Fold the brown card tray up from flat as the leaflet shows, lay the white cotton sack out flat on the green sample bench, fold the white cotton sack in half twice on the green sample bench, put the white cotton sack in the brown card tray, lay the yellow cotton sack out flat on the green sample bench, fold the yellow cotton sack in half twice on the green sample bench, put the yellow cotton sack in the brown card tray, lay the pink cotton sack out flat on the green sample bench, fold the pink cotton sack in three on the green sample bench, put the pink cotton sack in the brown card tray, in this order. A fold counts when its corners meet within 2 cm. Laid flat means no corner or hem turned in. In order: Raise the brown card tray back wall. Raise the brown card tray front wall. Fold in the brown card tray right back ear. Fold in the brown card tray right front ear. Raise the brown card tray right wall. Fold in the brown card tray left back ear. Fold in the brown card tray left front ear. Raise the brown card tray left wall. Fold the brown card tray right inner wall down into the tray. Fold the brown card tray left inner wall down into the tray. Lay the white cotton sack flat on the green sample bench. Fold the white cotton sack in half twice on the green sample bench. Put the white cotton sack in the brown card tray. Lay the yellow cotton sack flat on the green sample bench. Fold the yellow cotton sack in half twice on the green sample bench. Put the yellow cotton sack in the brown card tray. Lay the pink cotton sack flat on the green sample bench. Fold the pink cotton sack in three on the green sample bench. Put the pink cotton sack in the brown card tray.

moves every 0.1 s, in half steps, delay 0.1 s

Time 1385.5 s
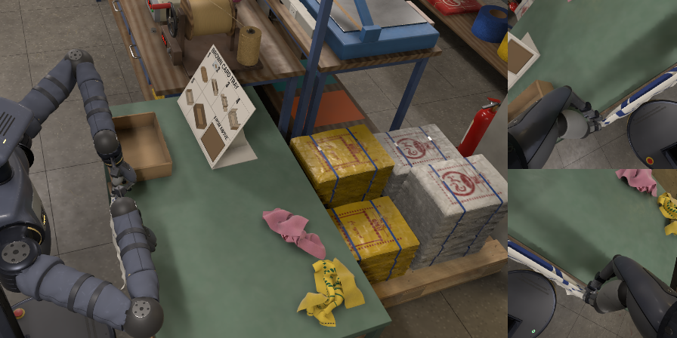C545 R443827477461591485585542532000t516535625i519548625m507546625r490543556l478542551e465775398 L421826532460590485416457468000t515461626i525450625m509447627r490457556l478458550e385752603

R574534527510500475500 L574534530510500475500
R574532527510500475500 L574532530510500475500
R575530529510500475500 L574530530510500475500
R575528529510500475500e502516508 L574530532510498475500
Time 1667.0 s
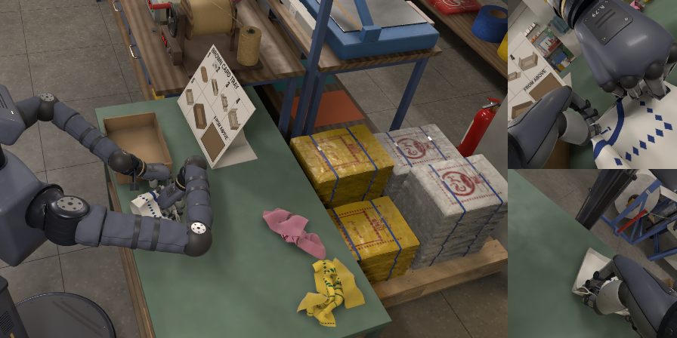C545 R468847530514599505408515465001t516531625i525547625m507548626r490543556l478541551e489786463 L457847558518598507408520466000t514465625i522450625m506450627r490457556l478458551e357785585

R485456497493500517500 L485454497495498516500
R474428493489500528500 L475428495489500528500
R463410490486500534500 L464410491484500535500
R452410486486500534500 L450406485484500535500
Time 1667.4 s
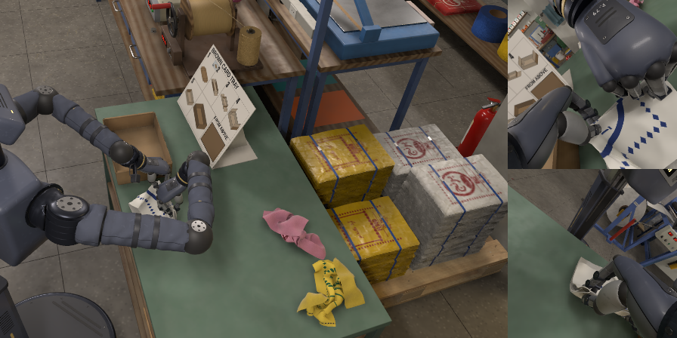C545 R464838529502600501407502464001t516532625i525547625m507548626r490543556l478541551e490783464 L454838557506600503407507464000t514465625i522450625m506450627r490457556l478458551e358777586

R440418483488500533500 L437414483488500533500
R429424480489500531500e501488497 L427422481489500531500e481444507
R423434476488500529500 L422432479488500529500e478450509
R414456472489500526500 L415454474489502528500e471466513
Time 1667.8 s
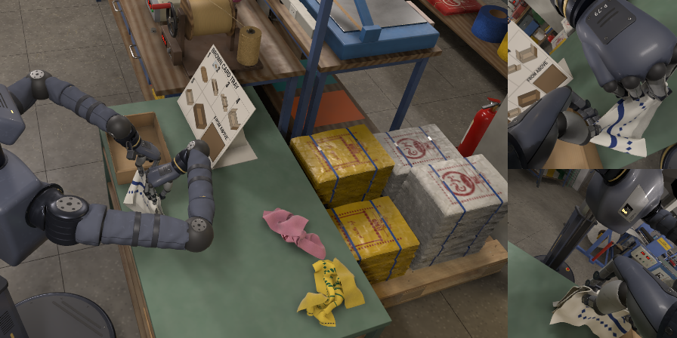C545 R451819525477597492409476465001t516532625i525547625m507548626r490543556l478541551e490781464 L440819553482598493409481464000t514465625i522450625m506450627r490457556l478458551e355763588

R406478469489500523500 L406478469490500525500e469480514
R402494467491500522500 L402494467492500524500e467488515
R408508469491500522500 L409506470491500522500
R435536477492502520500t501528490 L435534479490500521500
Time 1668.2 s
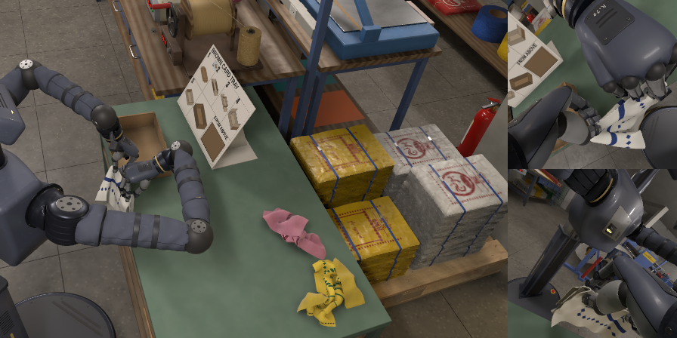C545 R431813518461591485415458467001t516532625i525547625m507549627r490543556l478541551e490783463 L420813546465593487414462467000t514465625i522450625m506450627r490457556l478458551e348757591

R467562488494502519500 L467560488492500520500
R494576496493500517500e492534502 L494576496494500519500
R513578504494500514500e492530506 L513578504496500513500
R531564513497500511500 L531564513496500509500
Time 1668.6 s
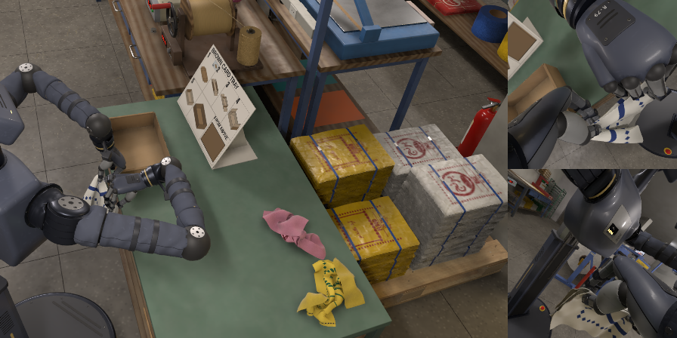C545 R421823515449584481422445470001t516532625i526548625m507549627r490543556l478541551e488790462 L411823543452586481420449469000t514465625i522450625m506450627r490457556l478458551e348764592

R546548519 L546548519498500505500
R554540522499500503500 L554540522499500503500
R558538522499500503500 L558538522499500503500
R558534522 L559534524
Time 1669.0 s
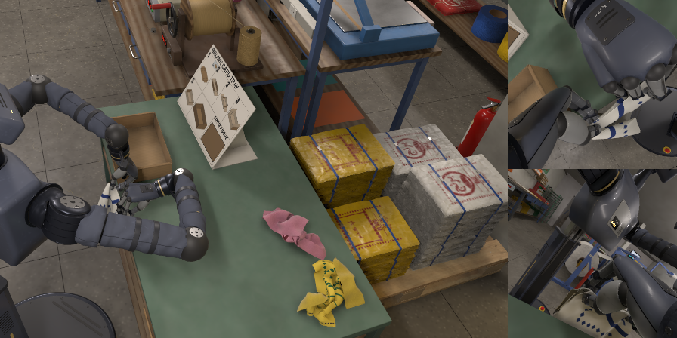C545 R430835519444580479425440471001t516532625i526548625m507549627r490543556l478541551e487794465 L420835547448583480423444470000t514465625i522450625m506450627r490457556l478458551e355771588

R559532524500500500500 L559532524e535544471
R559530524 L559530524e533560468
R559528524 L557528525e535548464
R556522521 L557522523e539522462
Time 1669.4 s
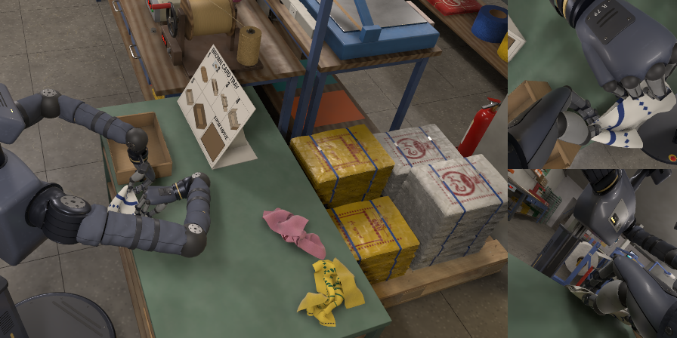C545 R442842523443579479426439472001t516532625i526548625m507549627r490543556l478541551e485797471 L431841551447582479423443471000t514465625i522450625m506450627r490457556l478458551e364780581

R553516520 L553516520
R550514519501500497500 L549514518501500497500
R546512519500500496500e493494535 L548512518
R537510515e497486533 L538508517503500496500
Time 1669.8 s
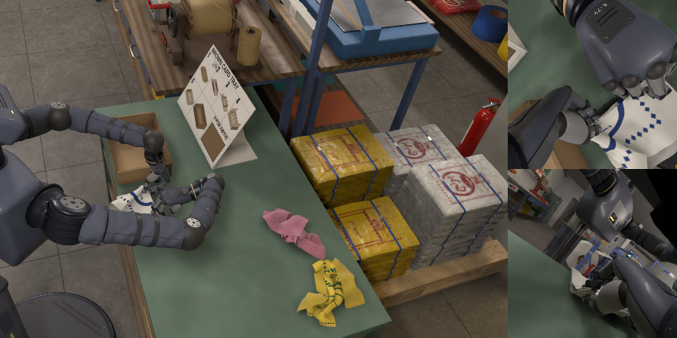C545 R455847528443580479426439472001t516532625i525548625m507549627r490543556l478541551e484799478 L445847556447582479423443471000t514465625i522450625m506450627r490457556l478458551e372784573

R526506511501498497500e498484526 L526506511
R513502504e498490514 L513504504
hold
L498500501
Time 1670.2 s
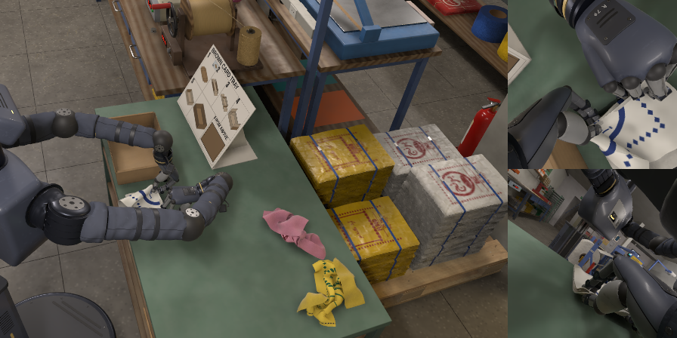C545 R462848531444580479425441471001t516532625i525548625m507549627r490543556l478541551e483796483 L451848559448583480423444470000t514465625i522450625m506450627r490457556l478458551e377784566

hold
hold
hold
R505500502502500495500 L506498504502500495500
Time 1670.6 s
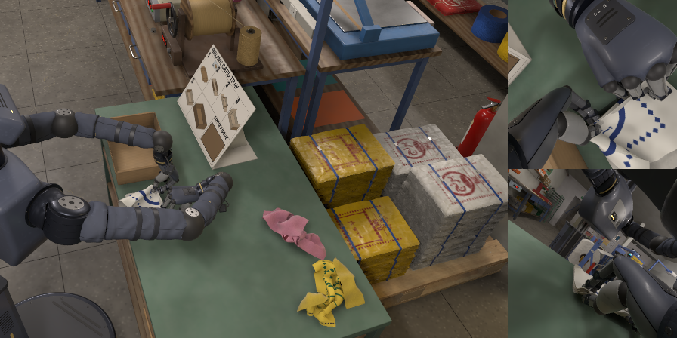C545 R462848531445581479425441471001t516532625i525548625m507549627r490543556l478541551e483796483 L451848559448583480422444470000t514465625i522450625m506450627r490457556l478458551e377784566

R513500504503500489500 L513498504503500489500
R521498510507500483500 L520498508507500483500
R523498511508502480500 L523498511508500480500
R522498509506502481500 L522498509506500481500
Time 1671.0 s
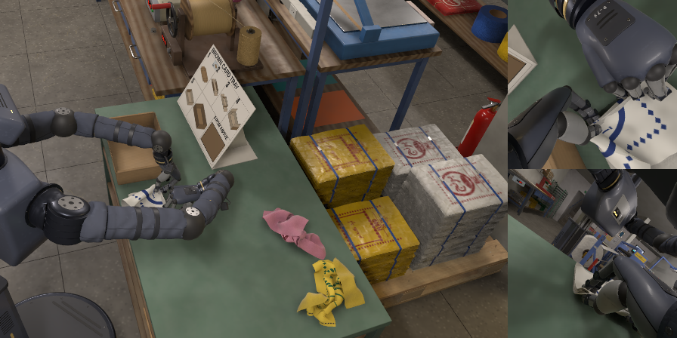C545 R464848532451585481421447469001t516532625i525547625m507549627r490543556l478541551e484795483 L454848560455587482418451469000t514465625i522450625m506450627r490457556l478458551e376784568

R517498507506500486500t502529489 L517498507504502487500
R509500504503500492500 L509500504503500492500
hold
hold
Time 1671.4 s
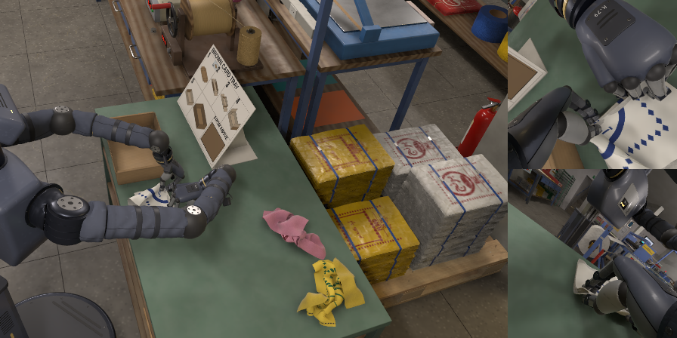C545 R468848534460590485415457468001t516532625i525547625m507549627r490543556l478541551e485792482 L458848561464592486414461467000t514465625i522450625m506450627r490457556l478458551e375784570

hold
Rt501525491i495492497m498490494r500500501 Lt503477492i499508497m499511494l500500501
R500498500502500499500t500511496i499504500m499504497r500498503l500499501 L500498500t502492497i501495500m500497498r500500503l501501503
R500496500501500497500t499494498i500520501m500522500r500499505l501498505 L500496500502500499500t501509499i501483501m500481499r500504506l501502507
R502496499501500497500t499487499i501524501m500525500r500498506l501498508 L500496500503500496500t500515500i500481501m500480499r500503508l500501505
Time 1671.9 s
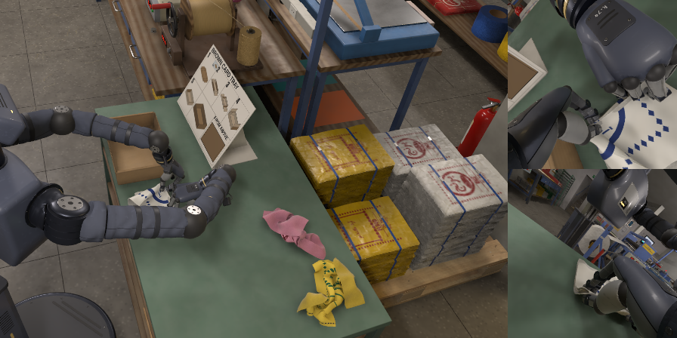C545 R469848534460591485415458468002t516533625i524550626m507550626r490542557l478541551e485792482 L458848561464592486414461467002t515465625i523449625m508449627r490457557l478459552e375784570

R502496499501500497500t499482500i499522499m500521500 L501496502t499519500i500480499m499479499l500501503
R501494502501500497500t500490501i499511499m499508499r500500502 L501494502501500497500t500510500i500490499m499490499r500500504l500500502
R504482503504500494500i499503499r500500502 L504482500502500495500t500503500m499496500
R505468502503500489500r500500502l500500501 L505468502503500489500l500500502
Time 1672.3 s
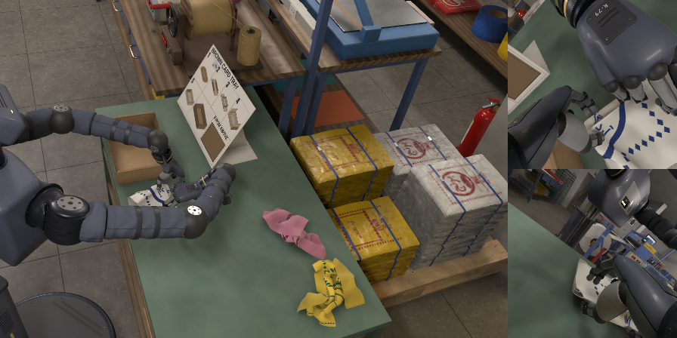C545 R469847534462591486414460468041t515519624i524574625m506575625r490541563l479539559e485791482 L458847562466593487413464467040t515481624i523426625m507425625r490460565l478460557e374784571

R507446501505502484500t500501500 L506446504505502484500
R509434500506506481500r500500502e517456467 L503434505506504481500e473464532
R505450488504518482500e517464449 L490444507505508484500
R500474478500530487500e514476435 L477466507503514492500
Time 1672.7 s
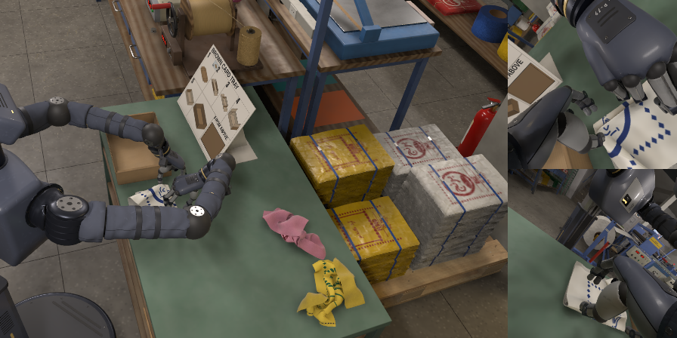C545 R471837534473596490410471468041t515519624i524574625m506575625r490541565l479539560e488785477 L460837563476597491409475467041t515481624i523426625m506425625r490460566l478461559e370779576

R496490471499538489500 L469480509500520496500
R495496469497542490500 L466484508500522496500
R494498470498544492500 L463486510501522497500
R493498468498544492500 L462486508499522498500
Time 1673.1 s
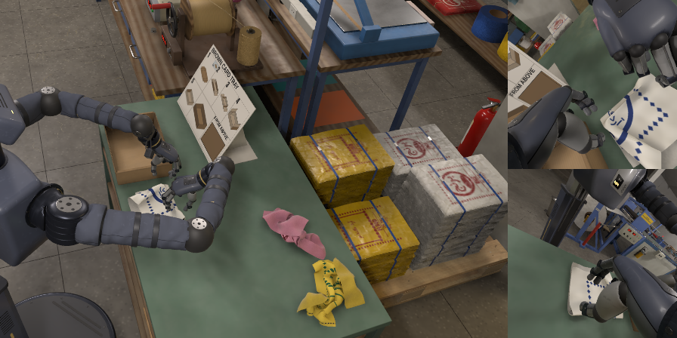C545 R471834529480598495402480494041t515519624i524574625m506575625r490541566l479539560e490780461 L454831565481598495404480479041t515481624i523426625m506425625r490460566l478460559e362777583

R494498467498542492500 L462486508499522498500
R495498469497542490500 L463486507499520498500
R494498470497542490500 L463486510501520497500
R493498468498542492500 L463486510501522497500
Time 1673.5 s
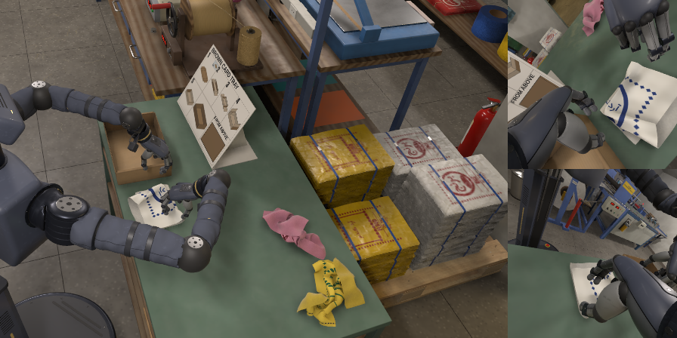C545 R470833522487599499404487526041t515519624i524574625m506575625r490541566l479539560e489777444 L446828567482598498402482495041t515481624i523426625m506425625r490460566l478460559e354776589

R493498468500544491500 L463486510499522498500
R494498470499544489500 L463486510499522498500
R494498470497542490500 L462488508499522498500
R494498470498540492500 L463488507499520498500e461496516
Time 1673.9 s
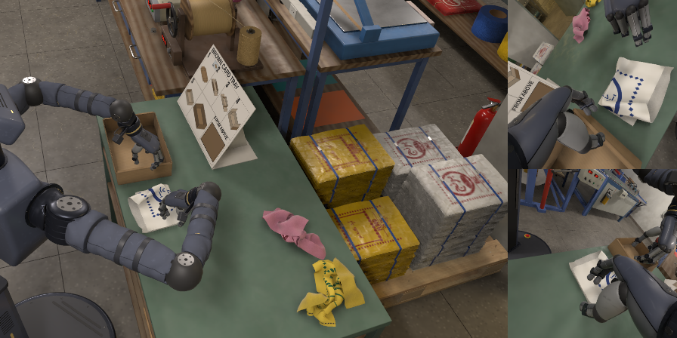C545 R469833515494600501417495556041t515519624i524574625m506575625r490541566l479539560e484773428 L438825569484599502402484511041t515481624i523426625m506425625r490460566l478460559e345777593

R494498476499534494500 L471490508499516498500e468496512
R495498482500524496500 L480492506499512498500e481494507
R498500492499512498500 L490496503e488500504
hold
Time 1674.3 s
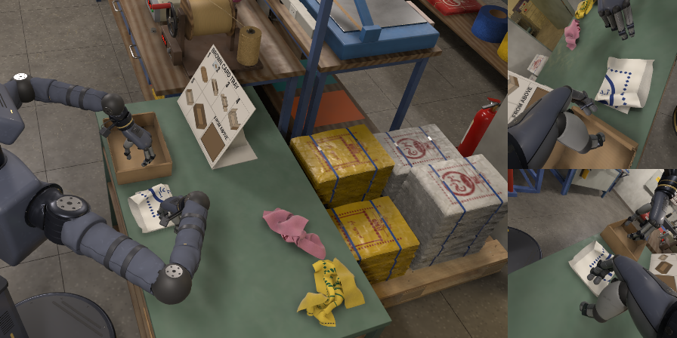C545 R468833510500600501434499575041t515519624i524574625m506575625r490541566l479539560e478769417 L432823570487599503404486524041t515481624i523426625m506425625r490460566l478460559e339776596

L500500500500500500500
R500500500
hold
B500500493
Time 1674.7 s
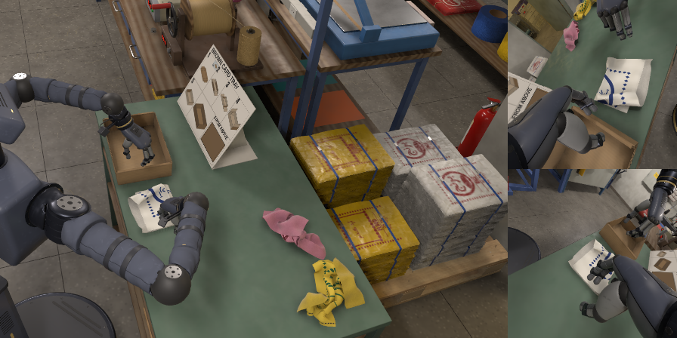C545 R468833510499600500435500576041t515519624i524574625m506575625r490541566l479539560e478769417 L431823571487599503404486524041t515481624i523426625m506425625r490460566l478460559e338776596

B500500482
R502500499 B500500468
R503500496 L504500498 B500500457
B500500446
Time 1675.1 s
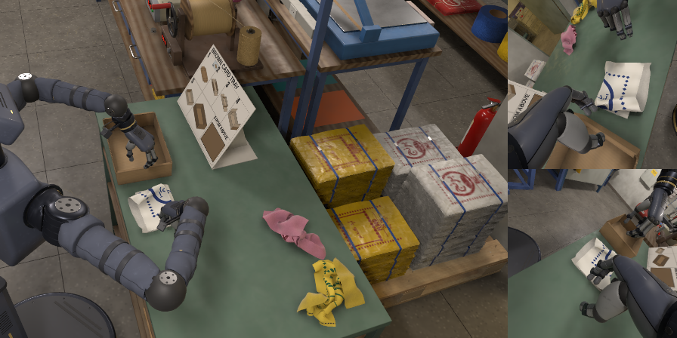C545 R469833504500600500439500579041t515519624i524574625m506575625r490541566l479539560e475769410 L436823567487599504405486529041t515481624i523426625m506425625r490460566l478460559e344776597

L501500497 B500500438
R499500498 B500500431
B500500427
R499500498 L501498497 B500500424
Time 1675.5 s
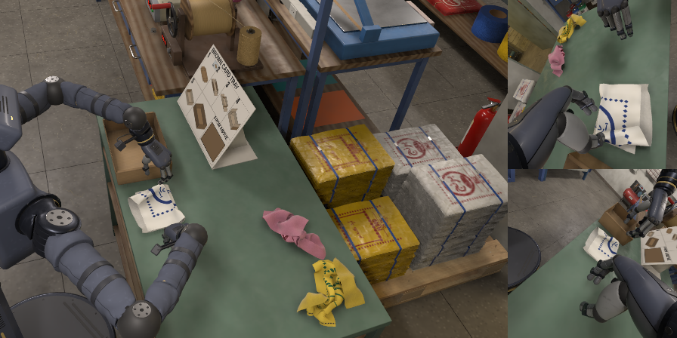C545 R473833482500600500454500589041t515519624i524574625m506575625r490541566l479539560e461769389 L452823549488599506412486546041t515481624i523426625m506425625r490460566l478460559e367776596

B500500425
B500500427
L498500501 B500500432
R498498501499500498500 B500500438
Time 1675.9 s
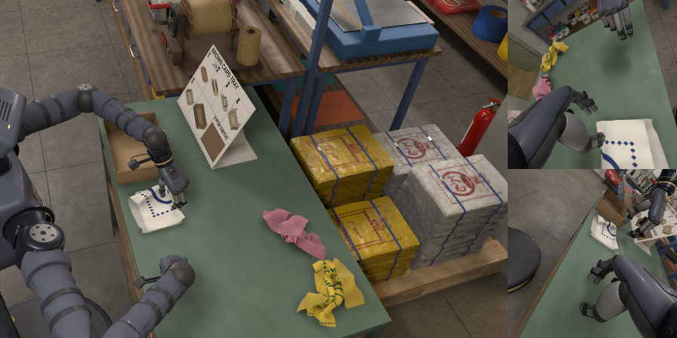C545 R471833454500600500475499597041t515519624i524574625m506575625r490541566l479539560e439769366 L466823524489599509425486564041t515481624i523426625m506425625r490460566l478460559e394776589

L499500503 B500500447
L499500503 B500500457
R501500502 B500500469
R502500504 L499500503 B500500482
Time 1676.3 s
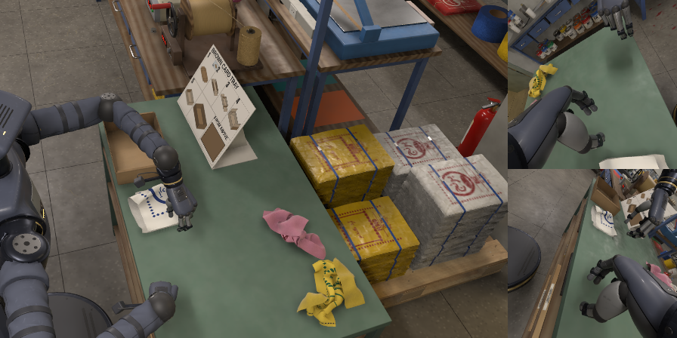C545 R467833435500600500490500600041t515519624i524574625m506575625r490541566l479539560e420769353 L472823506491599510435486575041t515481624i523426625m506425625r490460566l478460559e412776580

R500500504
R500500504 L498500505
hold
hold
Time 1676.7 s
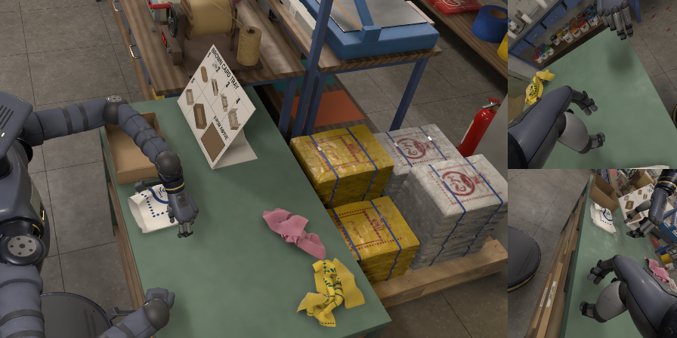C545 R465833431500600500495500600041t515519624i524574625m506575625r490541566l479539560e416769351 L474823501491599511439486578041t515481624i523426625m506425625r490460566l478460559e416776578

hold
R509498509500510500500 L494504510500502500500t500502500i500498500m500498500
R520494521498522501500 L488508524499504498500t500510500i500490500m500490500
R529492535496534502500 L482514540496508497500m500491500
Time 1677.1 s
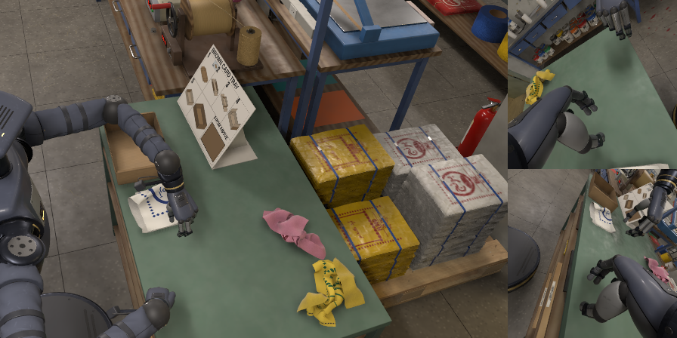C545 R466833431500600500498500600041t515519624i524574625m506575625r490541566l479539560e417769351 L473823502491599511439486578041t515481624i523425625m506425625r490460566l478460559e415777579

R537490542496542502500 L476516550496510497500
R541488544496546502500 L474518554497510499500
R543488545496548500500 L475518553497510499500
R543488545496548500500 L475518553496510497500
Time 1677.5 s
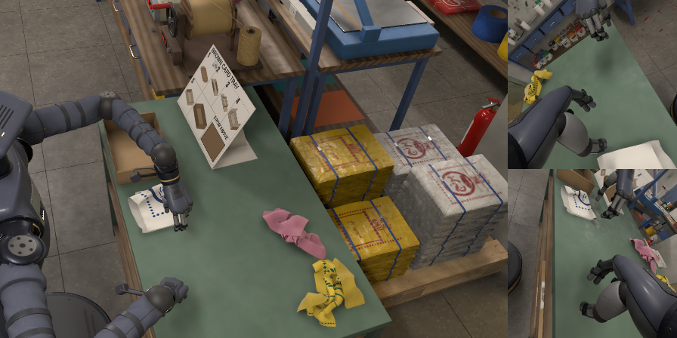C545 R474831440498600497527503596041t515519624i524574625m506575625r490541566l479539560e424771354 L468826512494599509444489582060t515490624i523416625m506416625r490460566l478460559e407780588

R542488543496548502500 L473520552495510498500
R541490544496548502500 L474518554497510499500e456508536
R541490544496548502500 L475518553497510499500e455506534
R540490543496546500500 L475522553496510497500
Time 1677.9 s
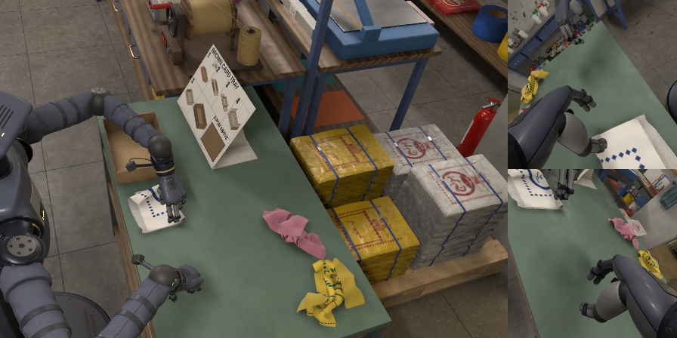C545 R483828449495600495559507581041t515519624i524574625m506575625r490541566l479539560e435775360 L463830524496600507450492586060t515491624i523416625m506416625r490460566l478460559e398784597

R537490537496542500500 L473530552495510498500
R523492524498528501500 L472544555495510498500
R510496511500512500500 L472558555494510496500
R502500504500504500500 L477558539494508496500
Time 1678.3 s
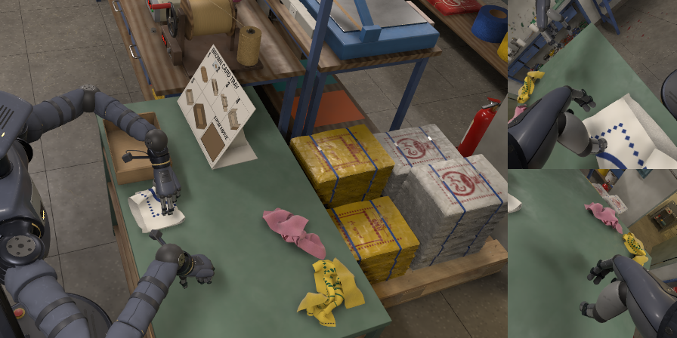C545 R490826457493600495579509560041t515519624i524574625m506575625r490541566l479539560e445777369 L458837535498600503457496590060t515491624i523416625m506416625r490460566l478460559e387788603

L486548521
L496534509498502501500
L499522503
hold
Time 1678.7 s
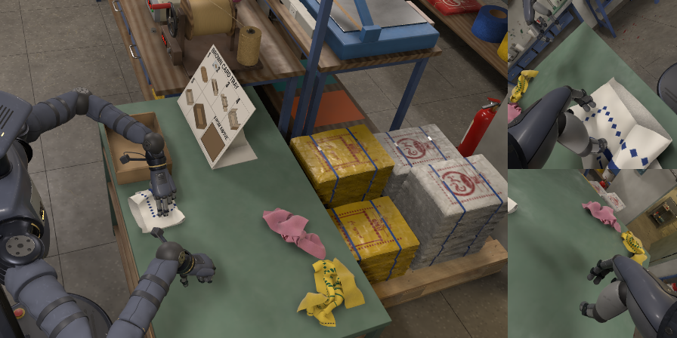C545 R491826457493600495581509559041t515519624i524574625m506575625r490541566l479539560e446777370 L454848541500600500461500592060t515491624i523416625m506416625r490460566l478460559e380793605

L499502498
hold
hold
L500502500
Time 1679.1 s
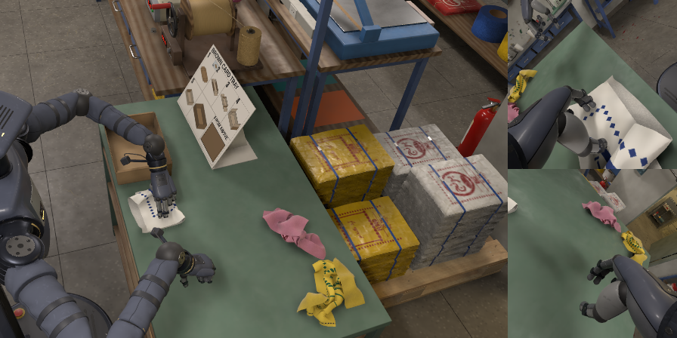C545 R491826457493600495580509559041t515519624i524574625m506575625r490541566l479539560e446777370 L454849541500600500461500592060t515491624i523416625m506416625r490460566l478460559e381794605

L500504500
L500504500
L500504500501500497500
hold
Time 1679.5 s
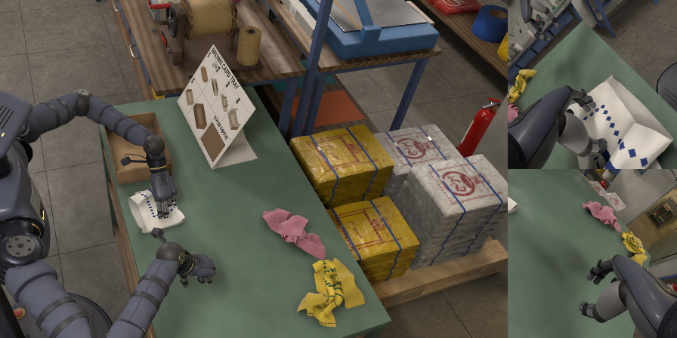C545 R491826457493600495580509559041t515519624i524574625m506575625r490541566l479539560e446777370 L454850541500600500461500592060t515491624i523416625m506416625r490460566l478460559e381794605

L498500501500500500500
L501500502
hold
L500500500
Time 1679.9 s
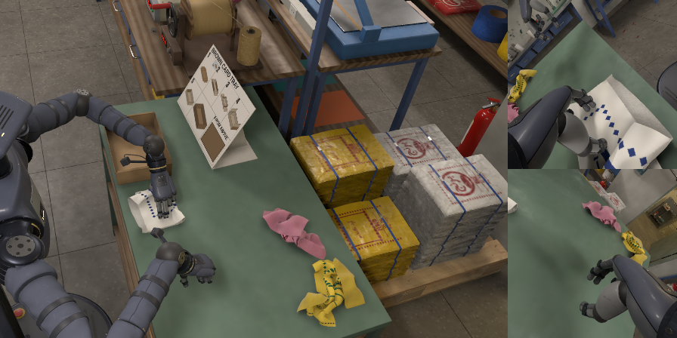C545 R491826457493600495580509559041t515519624i524574625m506575625r490541566l479539560e446777370 L455850541500600500461500592060t515491624i523416625m506416625r490460566l478460559e380794605

Lm500499500
hold
L503502496500494500500
L509502491500488500500e504494500
L514502484500478500500
L520502481500470500500
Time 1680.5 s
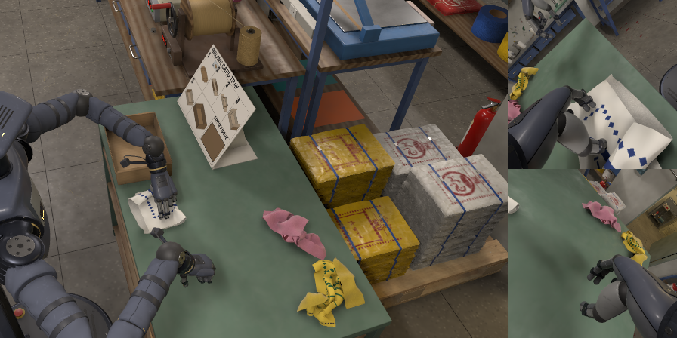C545 R491826457493600495580509559041t515519624i524574625m506575625r490541566l479539560e446777370 L455850540500600500457500590060t515491624i523416625m506416625r490460566l478460559e381794605

L523502479500466500500
L522502477500464500500
L522502477500464500500
L522502477502466499500t500499500
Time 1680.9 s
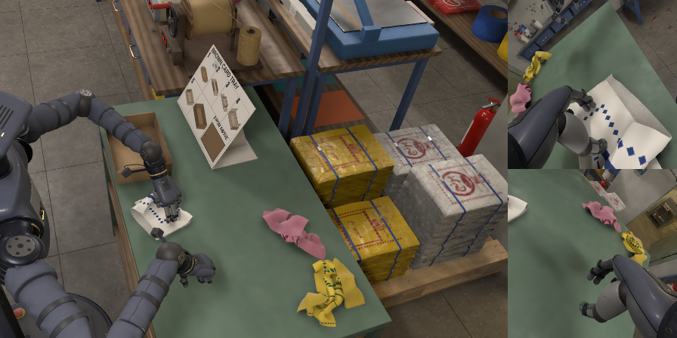C545 R491826457493600495580509559041t515519624i524574625m506575625r490541566l479539560e446777370 L460850536500600500436500577060t515491624i523416625m506416625r490460566l478460559e383794603

L522502477502466499500
L522502477500464500500i501500501
L520502483500464500500
L517502485500464500500e519510484
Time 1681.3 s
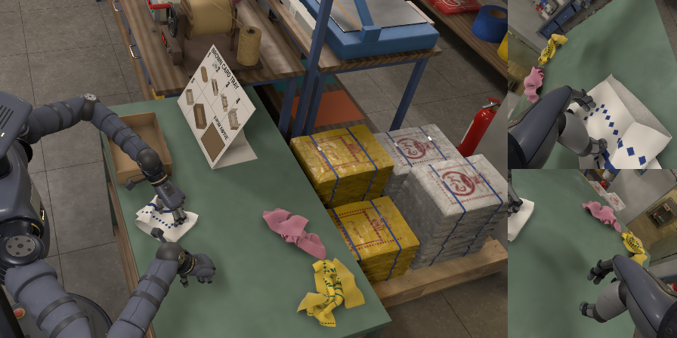C545 R491826457493600495580509559041t515519624i524574625m506575625r490541566l479539560e446777370 L465850531500600500418500558060t515491624i523416625m506416625r490460566l478460559e387796600

L513502486500464500500i500499500
L514502488500464500500
L516502487500466500500
L516502487500466500500t501499500
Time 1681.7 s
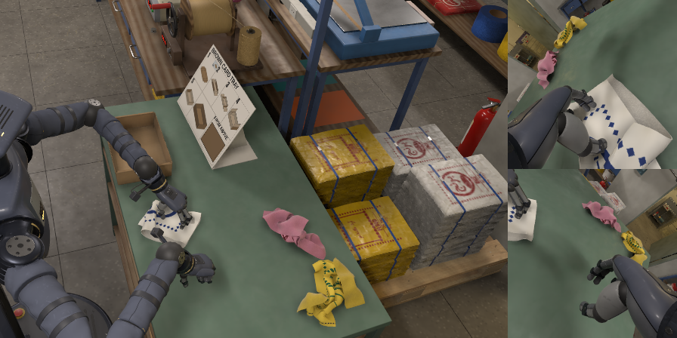C545 R491826457493600495580509559041t515519624i524574625m506575625r490541566l479539560e446777370 L468850528501600500406501534060t515491624i524416626m506415625r490460566l478460559e391799597

L513502486500464500500
L513500486503464501500m499500500
L513502486501464502500
L516502487500466500500
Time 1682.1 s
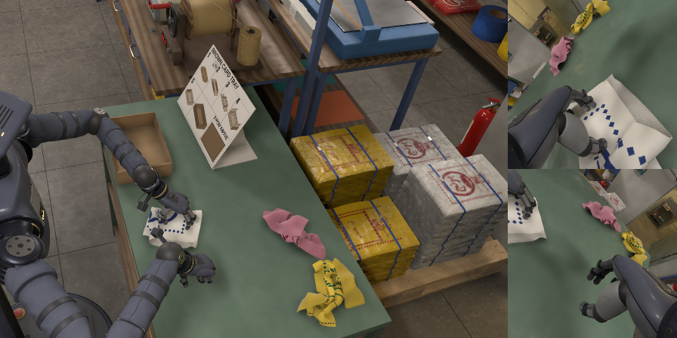C545 R491826457493600495580509559041t515519624i524574625m506575625r490541566l479539560e446777370 L471850525501600500400501508060t515490624i524416626m506415625r490460566l478460559e396803591

L514500488500466500500t500501500i500499499e528508468
L514502488500466500500e530506467
L512502489502472499500
L507500492503480501500i500500501
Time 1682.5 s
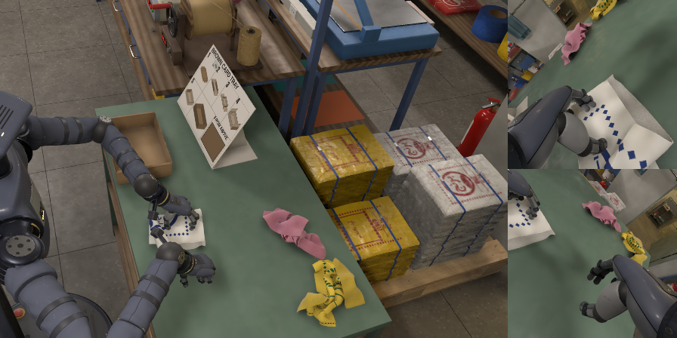C545 R491826457493600495580509559041t515519624i524574625m506575625r490541566l479539560e446777370 L474850522501600499402501481060t515491624i524415625m506416625r490460566l478460559e402805584

L503500496501490502500i500501501m501499501
hold
hold
Rt500496500i500504500m500504500 L500482500
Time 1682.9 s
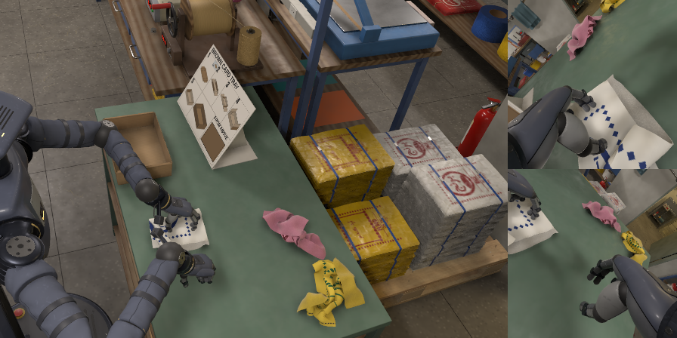C545 R491826457493600495580509559041t515519624i524574625m506575625r490541566l479539560e446777370 L475850521500600500404500472061t515491624i524416626m506416626r490460566l478460559e404806580

R500502504 L497460504500502500500i500500499
R501506524501504497500e516500519 L486442521499506503500
R501510547501508497500e532504536 L470438542499512507500m500500499
R502516566501512497500 L458442562498518510500
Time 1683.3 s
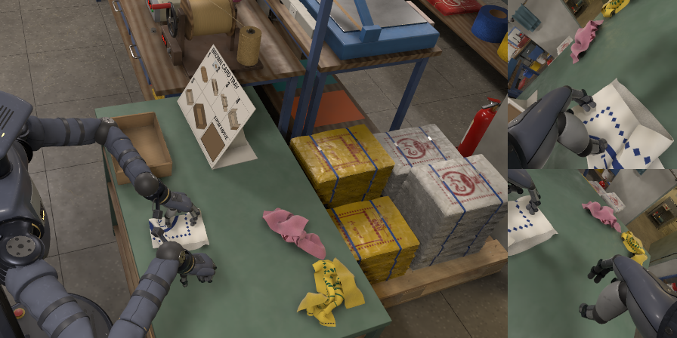C545 R491827459493600495581508558048t515516624i524578625m506578625r490541566l479539560e447777371 L474843523499600500403499474061t515491624i524416625m506415626r490460566l478460559e404802583

R504518579501514497500 L449450571498522510500
R504518583503512496500 L450452573498524510500
R503522581503512496500 L449454571499524512500
R501524580502514495500 L450456568498522510500
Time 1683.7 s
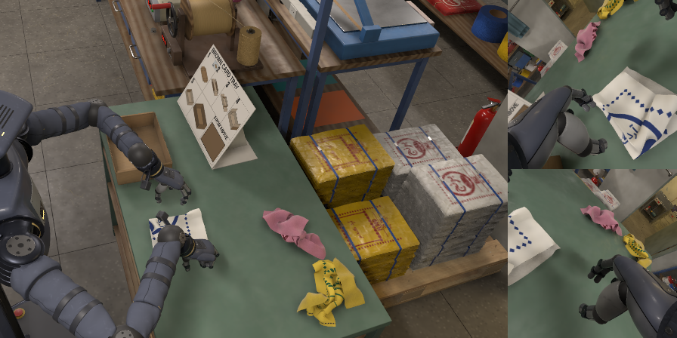C545 R492831475495600497586506550048t515515624i524578625m506579625r490541566l479539560e457781384 L464831537493600500401493489061t515491624i524416625m506415625r490460566l478460559e393795597

R501528580502514495500e535522581 L454462564497518508500e435466544
R498538584502514495500e527526585 L461474556499514507500e444470535
R498544584504512494500e520532584 L467482546500510504500
R497540569503510496500 L474490533501506502500
